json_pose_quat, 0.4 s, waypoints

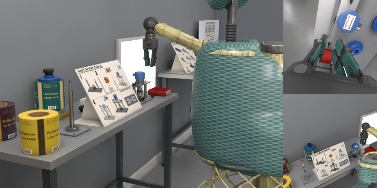R 526 -634 227, 1 0 -100, 97 -23 1, 24. Camera 17 1579 519, 24 -95 -21, -97 -25 0
{"arm": {"position": [0.526, -0.634, 0.227], "rotation": [0.002, 0.783, 0.622, 0.005], "gripper": 0.024}}

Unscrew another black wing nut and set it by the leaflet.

{"arm": {"position": [0.576, -0.522, 0.239], "rotation": [-0.001, 0.751, 0.660, 0.005]}}
